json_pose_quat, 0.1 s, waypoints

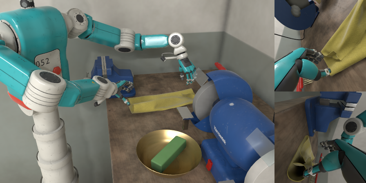R 239 201 53, 46 54 -71, -56 79 24, 63, tips 10 -8 81, 14 70 82, 3 70 83, -8 70 80, -19 69 68. L 362 414 66, -1 18 -98, -89 45 9, 26, tips 10 -13 82, 14 -49 83, 3 -49 82, -9 -49 80, -18 -50 72. Camera 713 -398 492, -52 71 -48, 81 59 0
{"right": {"position": [0.239, 0.201, 0.053], "rotation": [0.312, -0.237, 0.894, 0.217], "gripper": 0.063, "thumb": [0.010, -0.008, 0.081], "index": [0.014, 0.070, 0.082], "middle": [0.003, 0.070, 0.083], "ring": [-0.008, 0.070, 0.080], "little": [-0.019, 0.069, 0.068]}, "left": {"position": [0.362, 0.414, 0.066], "rotation": [0.040, -0.518, 0.851, 0.079], "gripper": 0.026, "thumb": [0.010, -0.013, 0.082], "index": [0.014, -0.049, 0.083], "middle": [0.003, -0.049, 0.082], "ring": [-0.009, -0.049, 0.080], "little": [-0.018, -0.050, 0.072]}}

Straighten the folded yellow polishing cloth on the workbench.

{"right": {"position": [0.244, 0.202, 0.049], "rotation": [0.313, -0.240, 0.892, 0.220], "gripper": 0.060, "thumb": [0.010, 0.000, 0.083], "index": [0.014, 0.065, 0.083], "middle": [0.003, 0.068, 0.083], "ring": [-0.008, 0.064, 0.080], "little": [-0.019, 0.065, 0.070]}, "left": {"position": [0.361, 0.413, 0.067], "rotation": [0.040, -0.524, 0.847, 0.081], "middle": [0.003, -0.049, 0.083], "little": [-0.018, -0.051, 0.072]}}
